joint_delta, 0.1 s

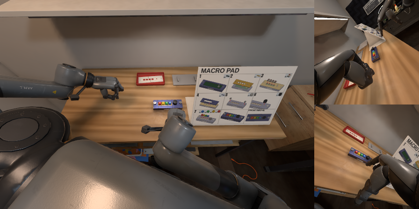R joints 21 18 -73 133 -11 -109 68, 339 52 114, 0 0 -100, 99 14 0, 70, tips 17 -13 122, 29 104 124, 6 44 75, -13 40 67. L joints 70 120 -120 121 0 33 56, 392 344 118, 15 -21 -96, -57 78 -26, 0, tips 34 -48 86, 23 -37 119, 6 -44 75, -13 -40 67. Torso joints 635. Head 22 56. Camera 116 26 597, 52 21 -83, 37 -93 0

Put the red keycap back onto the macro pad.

R499501501502500499499499t500501501i500502500m500500500r500500499 L496504506500490500510500t491502495i501490505m500500500r500500500
